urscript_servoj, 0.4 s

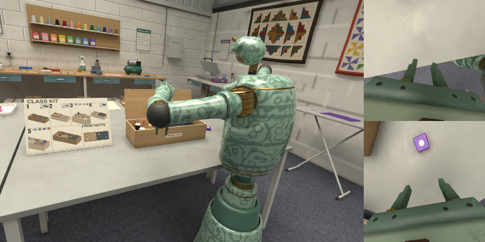R joints 25 114 -51 117 116 -62 12, 282 -527 946, 0 0 -100, 24 -97 0, 70. L joints 83 51 -77 120 -137 118 -32, 414 210 992, 0 0 -100, -87 -49 0, 36. Torso joints 339. Base. Camera -55 1025 1368, 39 -87 -31, -89 -44 10
servoj([0.4334, 1.9885, -0.8935, 2.0398, 2.0172, -1.0748, 0.2091]) # right
rq_move(92) # right
servoj([1.4481, 0.8846, -1.3439, 2.0928, -2.3836, 2.0636, -0.5657]) # left
rq_move(172) # left
set_torso([0.339])
set_base([0.000, 0.000, 0.0000])

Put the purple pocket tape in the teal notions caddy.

servoj([0.4336, 1.9876, -0.8937, 2.0386, 2.0168, -1.0742, 0.2084]) # right
servoj([1.4490, 0.8825, -1.3451, 2.0904, -2.3840, 2.0647, -0.5665]) # left
set_base([0.000, -0.027, 0.1224])
